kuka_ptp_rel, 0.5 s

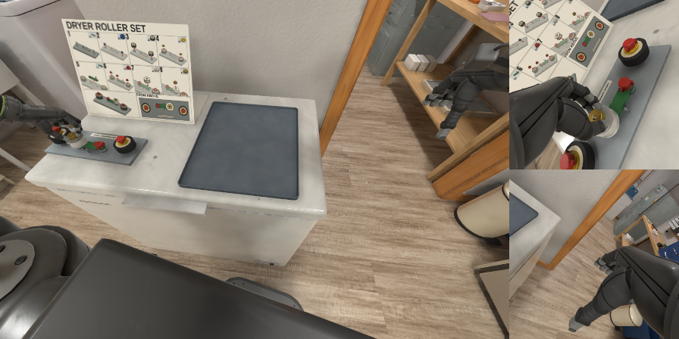R joints 134 56 -114 117 86 -73 60, 498 -212 1092, 0 0 -100, 100 0 0, 81, tips 13 -10 103, 18 89 104, 3 89 105, -11 90 102, -24 88 86. L joints 79 96 -87 56 130 -69 -70, 358 681 916, 0 0 -100, -93 37 0, 16, tips 14 -26 104, 20 -54 104, 5 -57 105, -8 -35 48, -18 -34 43. Torso joints 656. Base. Camera 122 23 1317, 56 18 -81, 30 -95 0

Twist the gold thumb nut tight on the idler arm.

R: PTP_REL {A1 -0.01, A2 0.04, A3 -0.02, A4 0.05, A5 -0.04, A6 0.02, A7 0.02}
L: PTP_REL {A1 -10.12, A2 11.51, A3 5.80, A4 27.95, A5 -32.46, A6 25.58, A7 70.15}
L: GRIP(24.0)
L: SET_thumb({thumb_x 2.4, thumb_y 10.5, thumb_z 2.5})
L: SET_index({index_x 0.4, index_y -6.8, index_z 1.2})
L: SET_middle({middle_x 0.3, middle_y -10.6, middle_z 2.4})
